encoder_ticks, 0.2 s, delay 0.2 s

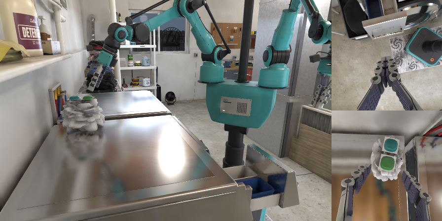R joints 20 45 115 -18 68 41, 708 -498 1212, 25 -40 -88, -84 -54 0, 76. L joints 31 20 135 15 86 -77, 467 366 1181, 18 -18 -97, -71 -71 0, 0. Torso joints 380. Camera 1401 271 1385, -83 -48 -28, -50 87 0
2272,2563,3351,1843,2823,2516,76,2404,2273,3581,2216,3030,1173,0,380

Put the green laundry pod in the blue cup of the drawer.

2277,2580,3361,1845,2822,2511,69,2404,2273,3581,2216,3030,1173,0,380
